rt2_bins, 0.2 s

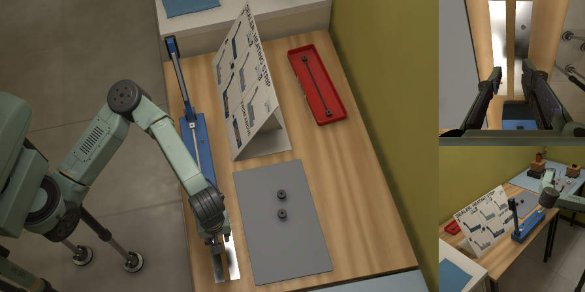R 642 63 68, -1 0 -100, -93 -37 1, 33. Base. Camera 884 -335 1351, -20 46 -86, 97 21 -12

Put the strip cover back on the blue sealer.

0 131 124 113 128 128 128 186 128 128 128
